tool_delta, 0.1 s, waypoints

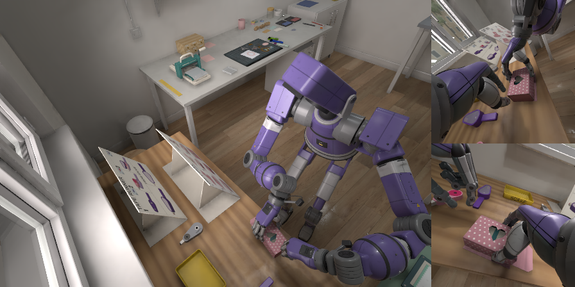R 138 960 393, 13 96 -26, -86 -2 -50, 71, tips 15 4 124, 21 90 126, 4 90 125, -13 90 122. L 189 904 297, -22 97 15, 81 26 -53, 7, tips 15 -31 125, 16 -63 126, 6 -44 74, -10 -40 66. Base. Camera 1001, -6 73 69, 100 9 0

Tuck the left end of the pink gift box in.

R499500501501500498486t500515500i501493501m500495499r500498500 L500499500498500499501t501500500i500500500m500500500r500500500 B500501500
